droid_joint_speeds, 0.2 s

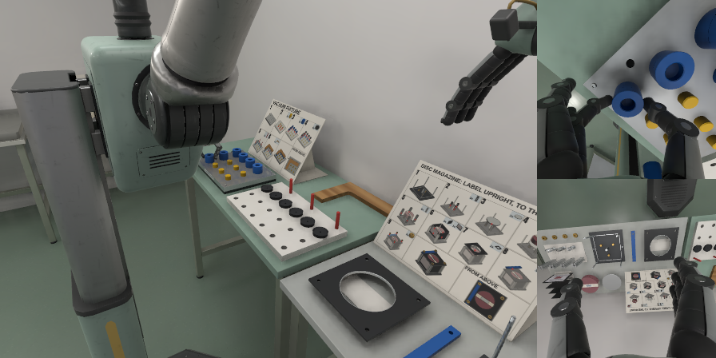R joints -3 145 -3 88 -84 55 2, 402 -537 499, 0 0 -100, 0 100 0, 126, tips 0 -75 145, 23 74 147, 0 74 147, -23 74 147. L joints 93 82 -121 82 -63 4 -135, 396 623 42, 0 0 -100, 71 -71 0, 41, tips 0 32 145, 23 -77 145, 0 -27 146, -23 -83 143. Torso joints 847. Base. Camera -68 -729 622, 45 77 -45, 87 -50 1

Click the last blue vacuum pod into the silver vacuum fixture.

[0.00, 0.00, 0.00, 0.00, 0.00, 0.00, 0.00, 0.00, 0.000, 0.000, 0.000, 0.000, 0.000, 0.000, 0.000, 0.000, 0.000, 0.000, 0.000, 0.000, 0.01, 0.01, 0.01, 0.01, -0.01, -0.01, 0.00, 0.58, 0.000, 0.031, 0.000, 0.000, -0.053, -0.025, 0.000, -0.045, 0.001, 0.000, -0.038, -0.026, 0.001, 0.000, 0.000, 0.00]
